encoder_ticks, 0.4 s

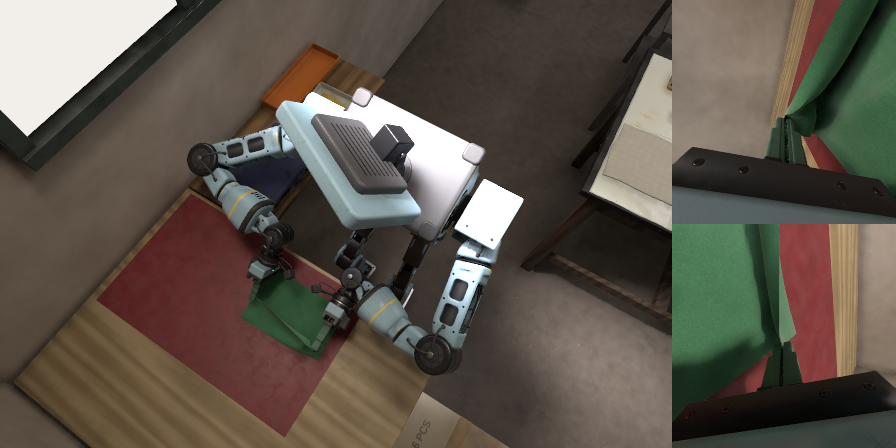R joints 92 55 -92 136 15 -79 -2, 481 -207 37, 74 2 -67, 67 2 74, 2. L joints 98 16 -112 117 -16 -107 18, 503 33 66, 98 2 -17, -17 0 -98, 2. Torso joints 385. Base. Camera 684 222 1364, -36 -24 -90, -55 83 0
3094,2678,1006,3595,2214,1144,2020,2,3164,2227,772,3381,1868,829,2252,2,385,0,0,2048

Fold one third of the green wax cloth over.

3106,2680,985,3601,2206,1144,2033,1,3162,2225,771,3385,1863,820,2250,0,383,0,0,2048
